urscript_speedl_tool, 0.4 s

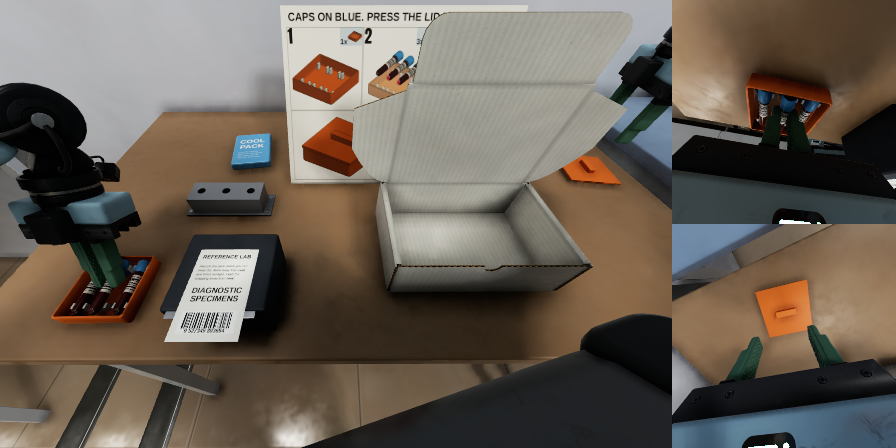R 543 250 458, 0 100 0, -13 0 -99, 64. L -327 323 173, 0 90 -43, 100 0 -1, 10. Base. Head -15 50. Camera 1150, 0 77 64, 100 0 0

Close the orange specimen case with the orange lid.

speedl(in_tool([0.000, 0.000, 0.000, 0.00, 0.00, 0.00]), a=5) # right
rq_move(106) # right
speedl(in_tool([0.001, 0.000, 0.005, 0.00, 0.00, 0.00]), a=5) # left
rq_move(196) # left
set_base([0.000, 0.000, 0.000])
set_head([0.00, 0.00])
